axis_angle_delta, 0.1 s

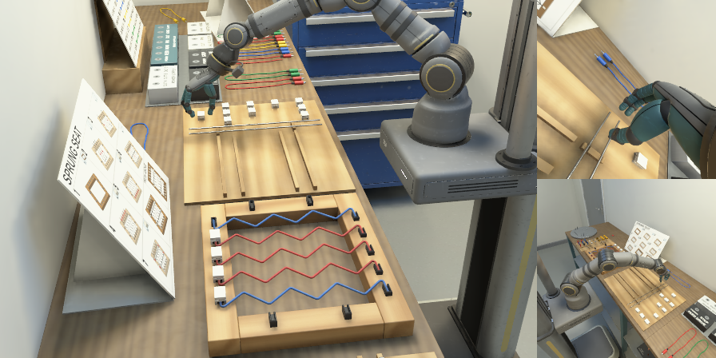R 624 -175 79, 0 0 -100, 100 -1 0, 32, tips 13 17 105, 20 61 105, 6 61 105. Base. Camera 621 1302 743, -10 -86 -51, -99 12 -2

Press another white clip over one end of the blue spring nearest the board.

position: 0.1 -6.3 -1.0; rotation: -0.16 -0.27 0.95 0.3; thumb: 0.0 0.0 0.0; index: 0.0 0.1 0.0; middle: 0.0 0.0 0.0
